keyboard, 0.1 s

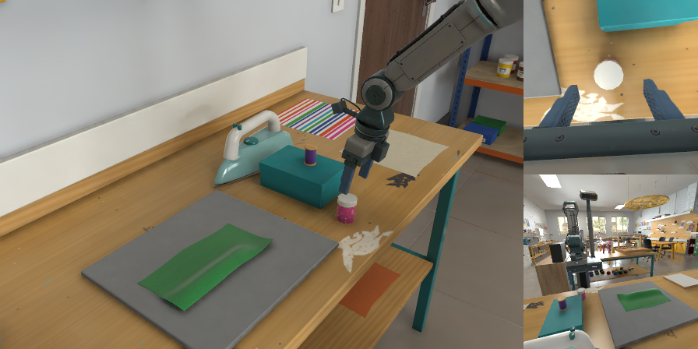R 205 551 951, -14 98 11, 62 0 78, 79. Camera 659, 0 49 87, 100 0 0

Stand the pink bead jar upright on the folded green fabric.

> f5
